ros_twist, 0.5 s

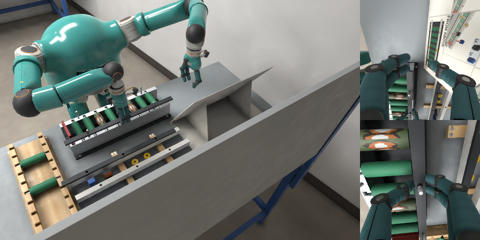R 452 -11 101, 7 0 -100, 100 -1 7, 14, tips 0 -16 144, 12 15 146, -12 15 146. L 486 307 183, -1 0 -100, 100 0 -1, 35, tips 0 27 145, 12 -26 147, -12 -26 147. Base. Camera 1207 -290 984, -52 40 -75, 56 82 5

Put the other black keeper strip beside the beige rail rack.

right_twist: {linear: {x: 0.009, y: -0.020, z: 0.101}, angular: {x: 0.00, y: 0.00, z: 0.00}}
right_gripper: {position: 0.000}
right_thumb: {thumb_x: 0.000, thumb_y: 0.000, thumb_z: 0.000}
right_index: {index_x: 0.000, index_y: 0.000, index_z: 0.000}
right_middle: {middle_x: 0.000, middle_y: 0.000, middle_z: 0.000}
left_twist: {linear: {x: 0.000, y: 0.000, z: 0.000}, angular: {x: 0.00, y: 0.00, z: 0.00}}
left_gripper: {position: 0.035}
left_thumb: {thumb_x: 0.000, thumb_y: 0.000, thumb_z: 0.000}
left_index: {index_x: 0.000, index_y: 0.000, index_z: 0.000}
left_middle: {middle_x: 0.000, middle_y: 0.000, middle_z: 0.000}
cmd_vel: {linear: {x: 0.000, y: 0.000}, angular: {z: 0.000}}
